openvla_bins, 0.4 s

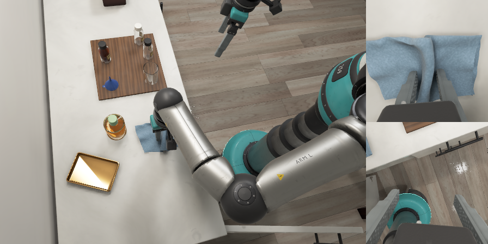R 108 -235 724, -24 37 90, 18 -89 41, 80. L -61 45 799, -12 40 91, 96 -20 21, 27. Camera 765, 11 -40 -91

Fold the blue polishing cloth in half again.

128 128 128 128 128 128 255 128 128 128 128 128 128 67
